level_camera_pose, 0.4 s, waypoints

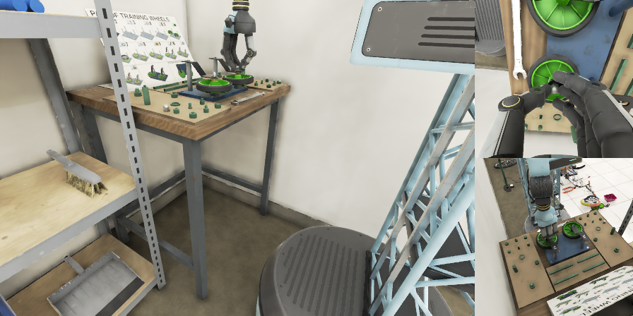R 9 111 949, 0 100 0, -88 0 48, 12, tips 0 -16 176, 30 6 177, 0 19 178, -30 8 177. Base. Camera 1012, 2 49 87, 100 -3 0
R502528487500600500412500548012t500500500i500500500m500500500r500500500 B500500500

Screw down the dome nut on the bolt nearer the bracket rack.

R502528488500600500448500585000t500504499i500501500m500494498r500501501
